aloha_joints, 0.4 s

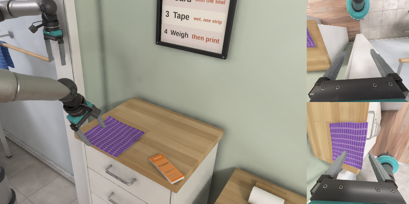R joints 67 121 -93 129 -101 41 102, 240 -435 1080, 41 0 -91, -91 0 -41, 72. L joints 101 12 -86 86 100 -96 76, 399 -39 1220, 0 0 -100, 0 100 0, 80. Torso joints 416. Camera -252 -1021 1617, 72 50 -48, 58 -82 3
[1.755, 0.209, -1.506, 1.509, 1.747, -1.683, 1.319, 1.00, 1.168, 2.111, -1.631, 2.246, -1.763, 0.710, 1.776, 0.90, 0.416]

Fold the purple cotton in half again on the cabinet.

[1.755, 0.209, -1.505, 1.510, 1.747, -1.684, 1.319, 1.00, 1.387, 2.278, -2.255, 2.152, -2.049, -0.090, 1.625, 0.90, 0.416]
